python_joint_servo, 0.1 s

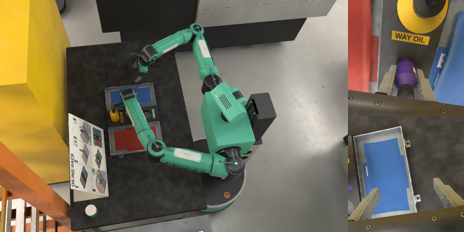R joints 93 89 -78 122 -96 81 -146, 498 -467 164, 42 0 -91, 0 -100 0, 100. L joints 93 -17 -94 59 -85 88 -105, 560 -243 65, 0 0 -100, -1 -100 0, 35. Torso joints 559. Base. Camera 543 700 1842, -12 -44 -89, -99 16 6
right.servo_j([1.615, 1.554, -1.363, 2.135, -1.683, 1.418, -2.550])
right.gripper.move(0.100)
left.servo_j([1.628, -0.299, -1.634, 1.024, -1.482, 1.529, -1.830])
left.gripper.move(0.035)
torso.move(0.559)
base.move(0.000, 0.000, 0.000)

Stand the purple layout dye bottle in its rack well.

left.servo_j([1.618, -0.297, -1.642, 1.028, -1.488, 1.519, -1.827])
left.gripper.move(0.030)
